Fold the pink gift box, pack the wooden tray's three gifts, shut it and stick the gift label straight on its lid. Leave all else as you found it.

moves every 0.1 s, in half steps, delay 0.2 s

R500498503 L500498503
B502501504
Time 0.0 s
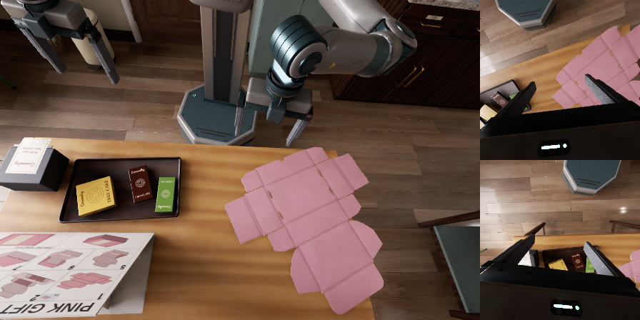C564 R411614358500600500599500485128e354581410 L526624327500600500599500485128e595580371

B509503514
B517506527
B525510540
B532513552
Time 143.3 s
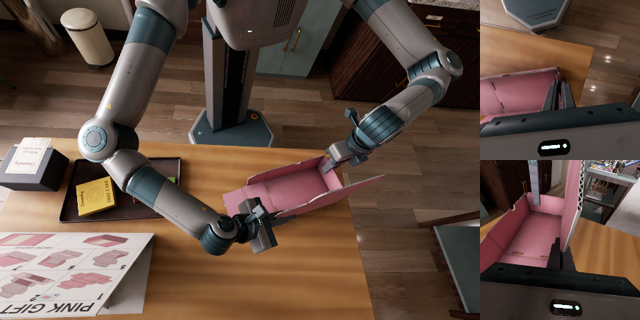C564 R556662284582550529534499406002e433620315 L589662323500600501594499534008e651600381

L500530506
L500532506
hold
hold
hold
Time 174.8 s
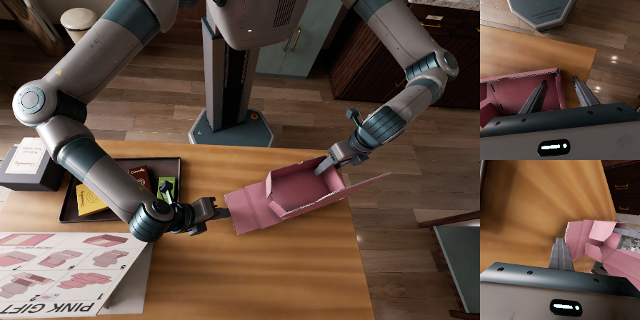C564 R508670286563574524570433526000e404608327 L590664324495600499593505536066e654603385

L494438506506484514500
L486454506508474523500
L477464503510468527500
L469470503510464527500
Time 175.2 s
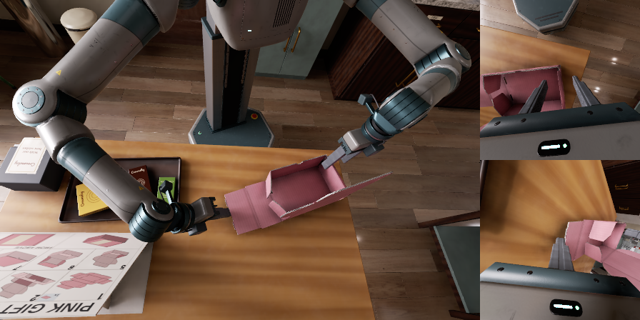C564 R508670286563574524570433526000e404608327 L590650325492600499592508539066e655596384

L463476503510464527500
L460482503508464528500
L459486501510464530500
L460490500510464530500
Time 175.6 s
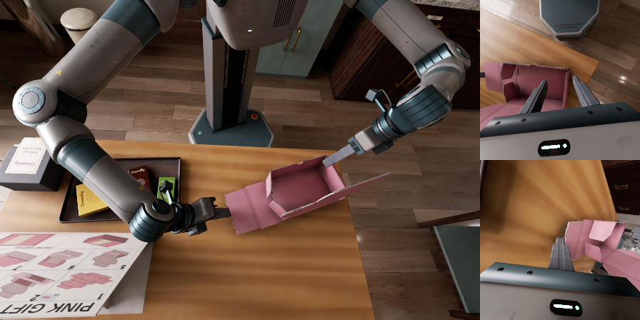C564 R508670286563574524570433526000e404608327 L586645325477597502580518557066e656598386

L459494496510464530500
L456494493508464528500
L455496492508464528500e497530511
L452494489508464528500
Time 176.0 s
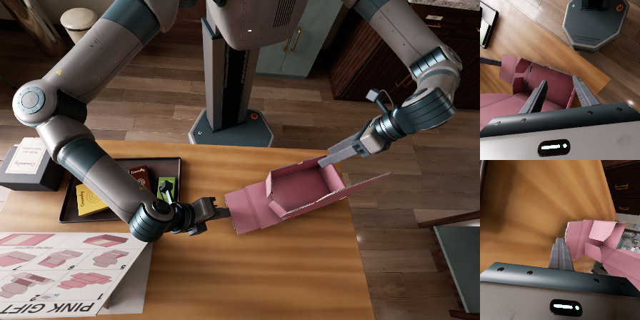C564 R508670286563574524570433526000e404608327 L579643324461592500562526574066e657603388

L452496486510464530500
L451494482510466530500
L449496480510466530500
L451494479508464528500
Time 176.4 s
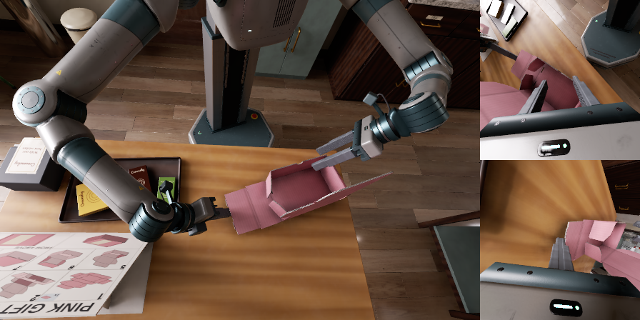C564 R508670286563574524570433526000e404608327 L570643322447584495540530587066e656608390

L452494477508464528500
L452494475508464528500
L453494470508464528500
L452496469510464530500
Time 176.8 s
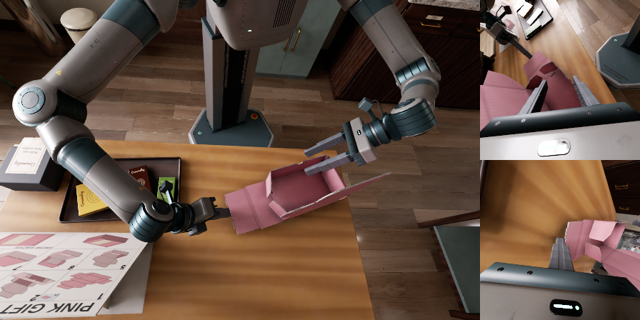C564 R508670286563574524570433526000e404608327 L562642318435575488516529594066e654615392

L452498463508464528500
L452500460508464528500
L449500458508464528500
L448504453508464528500
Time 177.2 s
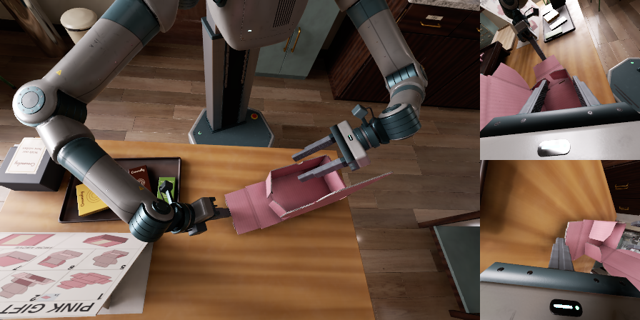C564 R508670286563574524570433526000e404608327 L554642312427565477491524597066e651622394

L445510450508464528500
L443518446508464528500
L442526439508464528500
L446530443507468527500e439554496
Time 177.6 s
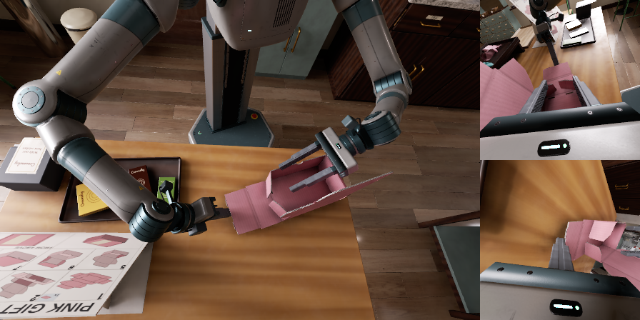C564 R508670286563574524570433526000e404608327 L544643304424554465468515593066e644631394

L463520463504478518500
L484510484
L497500497
hold
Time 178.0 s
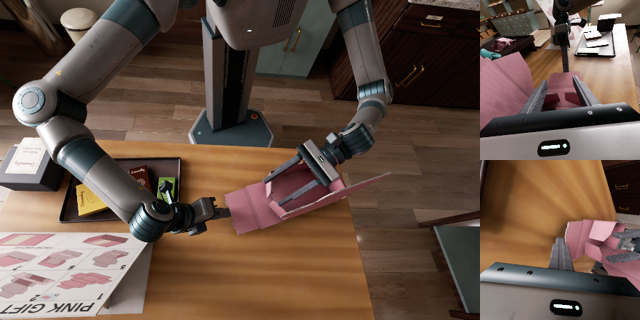C564 R508670285563574524570433526000e404608327 L535647295424545453450504586066e635639393

hold
hold
L499508504
L497518506
L499524507
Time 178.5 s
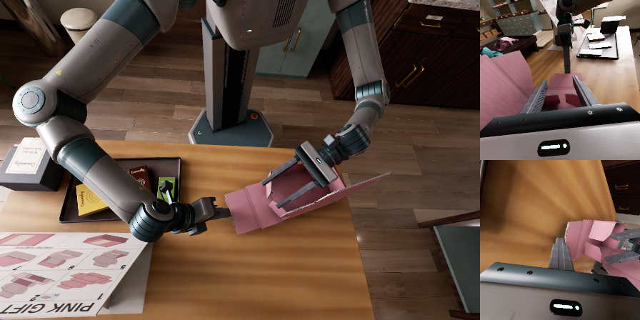C564 R508670286563574524570433526000e404608327 L535648294424544452448504585066e634640393

L503522506
L508516506
L516512507
L518508510
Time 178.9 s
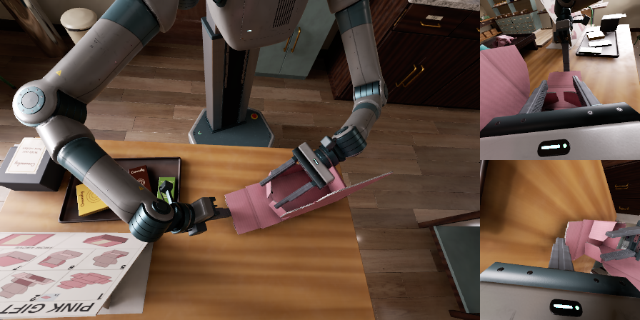C564 R508670286563574524570433526000e404608327 L535651295424544452448504586066e634642395

L523506511
L521506513
L523508511
L523512511
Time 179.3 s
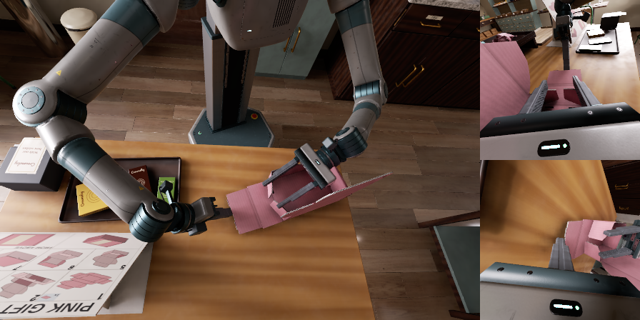C564 R508670286563574524570433526000e404608327 L537653296424544452448504585066e635643397

L523514511
L520516508
hold
hold
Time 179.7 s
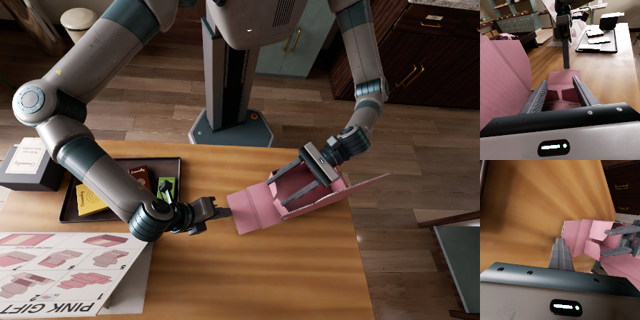C564 R508670286563574523570433526000e404608327 L540653297423542452448504586065e637643399

hold
hold
R497496497496500513500
R494494494490500527500
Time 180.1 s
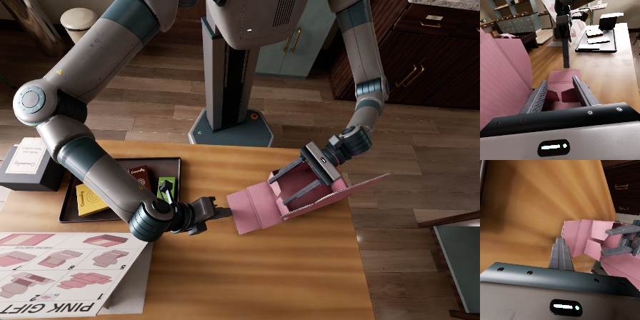C564 R508670286563574523570433526000e404608327 L541653298423542452449504586065e638643400

R493494493487498535500
R492496494484498538500
R490498496484500538500
R492500497484500538500
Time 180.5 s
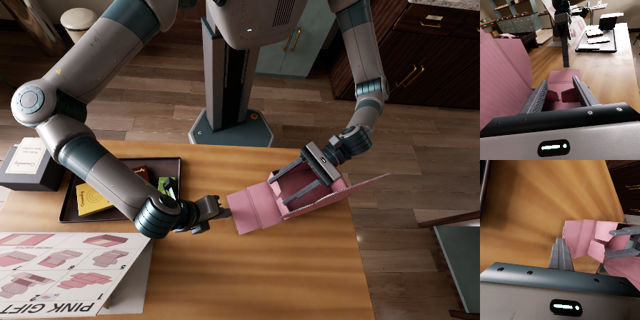C564 R507669285554582521577443529000e406606324 L541653298423542452449504586065e638643400

R496500499486500540500
R499500499486500540500
R499500499484500541500
R500502500483500540500
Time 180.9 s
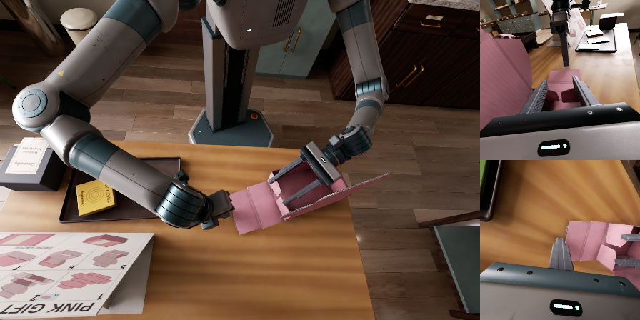C564 R505669284534593513587464534000e411603320 L541653298423542452449504586065e638643400

R503506500484500538500
R506510503486500537500
R510508504490500527500
R514502506
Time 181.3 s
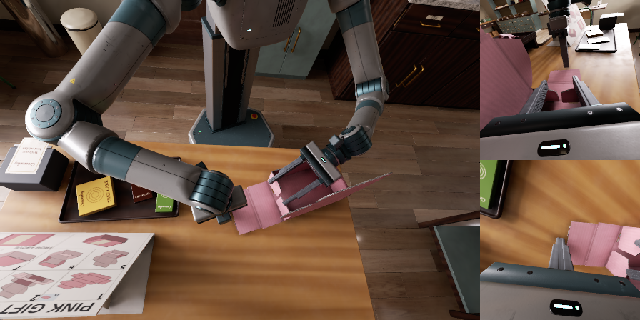C564 R505670284511599504593488536000e420603314 L541653298423542452449504586065e638643400

R514500506
R511500506
hold
hold
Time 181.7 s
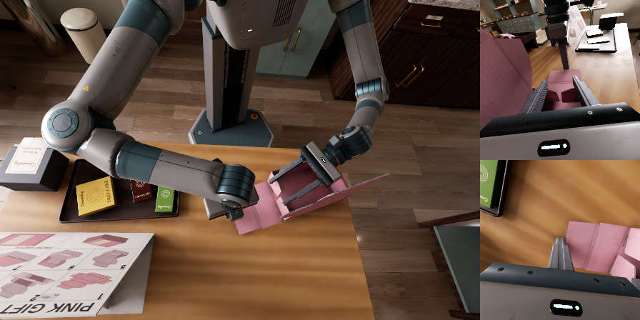C564 R507671285500600500593500536000e427603311 L541653298423542452449504586065e638643400

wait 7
R506498503
R508498503
R508496503
R507492504
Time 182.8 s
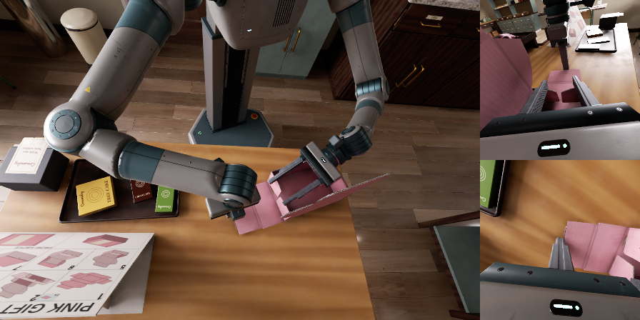C564 R508671285500600500593500536000e427604311 L541653298423542452449504586065e638643400

R507484504
R507474504
R510466504501500496500
R511458506503500492500
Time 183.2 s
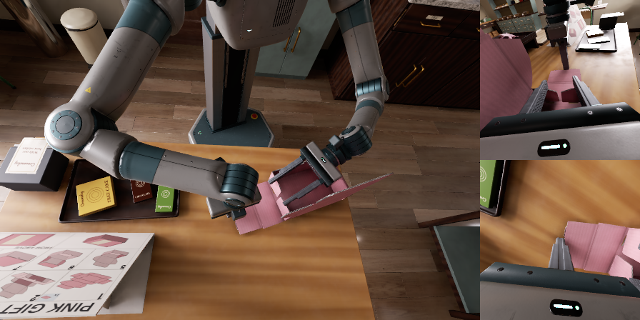C564 R508670285499600500593501536000e428603310 L542653297423542452448504586065e638643400

R513454507503500489500
R516450507504498487500
R517450508506498486500
R520452508506500486500
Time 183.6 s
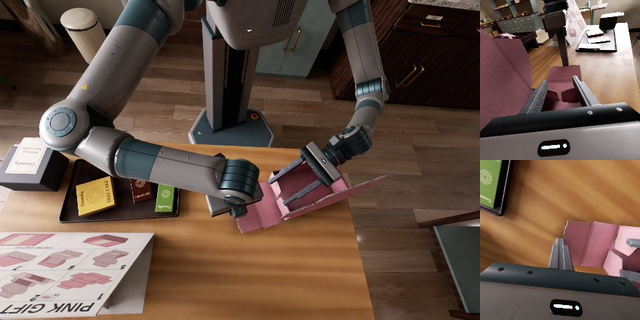C564 R509664286502600501593498535000e427601310 L542653297423542451448505586065e638643400

R516466507504500487500
R510480504
hold
hold
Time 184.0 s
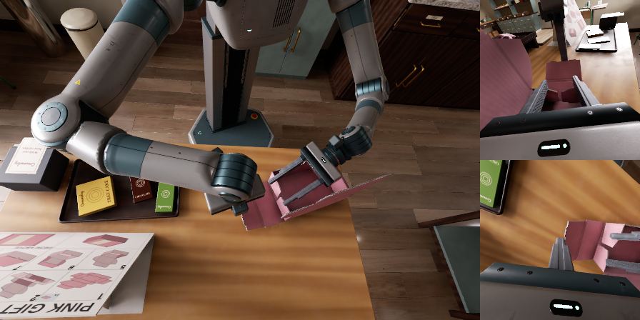C564 R512657287510599504593490536000e425599310 L542653297423542452448504586065e638643400

R501498501500500500500
hold
R506494503503500494500 L506514503
R513486507507500484500 L507514504
R521478513508500475500 L511512506
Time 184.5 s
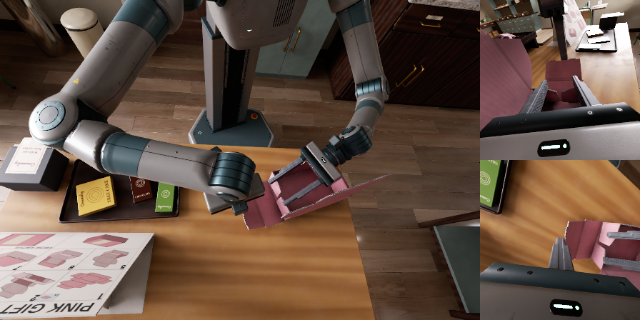C564 R512656287511599504593488536000e425599310 L542653297423542451448504586065e638643400

R530470518511500469500 L514512506
R535464524513500467500 L516512507
R541462527511500469500 L514510508
R540464528510500473500 L511510508
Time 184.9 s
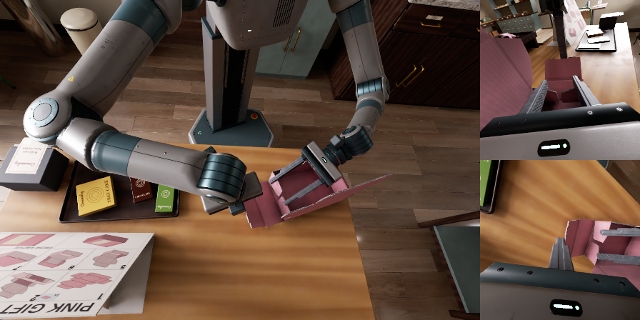C564 R515653288523597508591476535000e421599312 L543654298423542452448504586065e639643401

R541468530508500477500 L508510506
R540472528507500482500 L504510504
R538474530507500484500
R530482524
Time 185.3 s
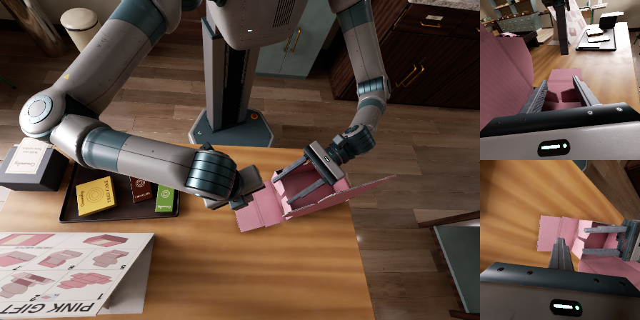C564 R521647292538591514585459533000e418600314 L544654298423542452448504585066e640643402

R518488516503500494500
hold
hold
hold
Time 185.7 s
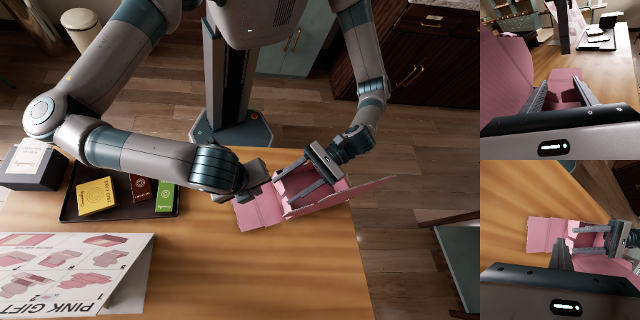C564 R527644296544588517582453531000e419601314 L544654298424542452448504585066e640643402

R501500501
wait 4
R476508487497502508500
R451518473493504518500e492482500
R435526466490504527500 L501512504
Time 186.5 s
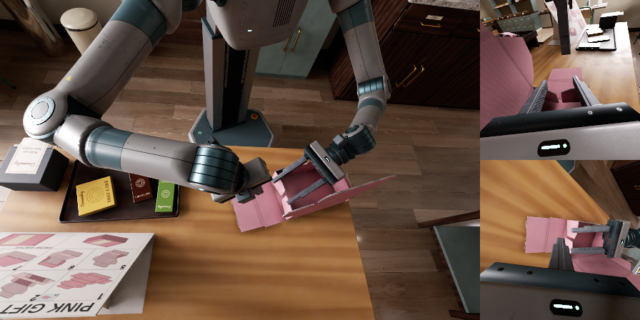C564 R527644296545588517582452531000e419601314 L544654298424542452448504585066e640643402

R435532466489506528500
R443538472489506528500 L503512503
R449544477490506530500 L503514503
R458550483489504528500
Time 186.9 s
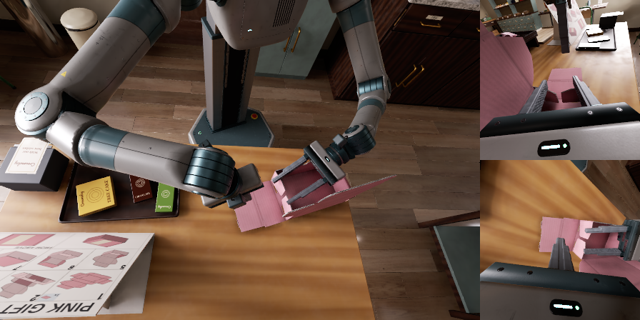C564 R518648291534593512588464531000e417598314 L544654298424542451448504585066e640643402

R466558489490502527500
R475566492493500524500
R484570496493500521500
R497568500494500514500
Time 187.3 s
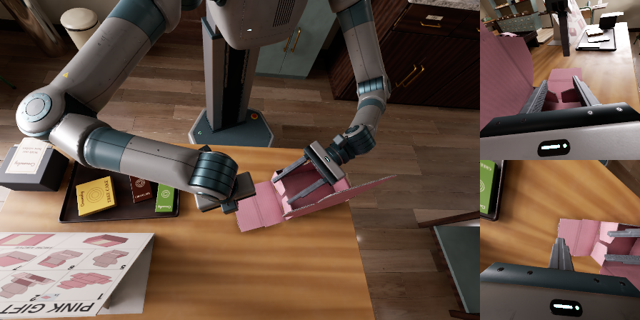C564 R510657288519598506593480530000e418599314 L545654298423542452448504585065e640643402

R507562504496500510500
R513542504
R513520504
R511506503
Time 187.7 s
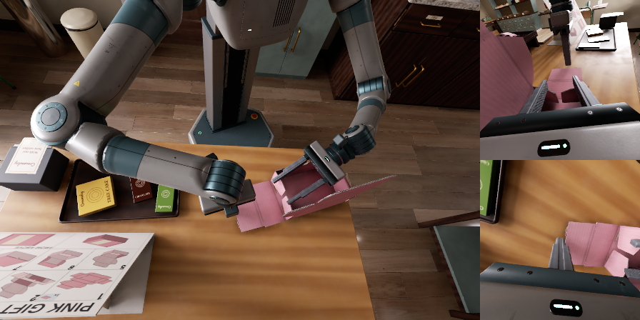C564 R508668287509600503595490531000e422603313 L545654298423542452448504585065e640643402

R510500504
hold
hold
hold
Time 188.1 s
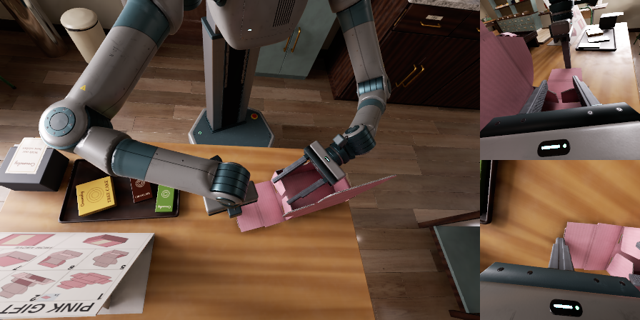C564 R510671288508600503595492531000e424605312 L545654298423542452448504585065e640643402

hold
hold
R508488503501500493500
R513480504504500487500
R513472504506500480500
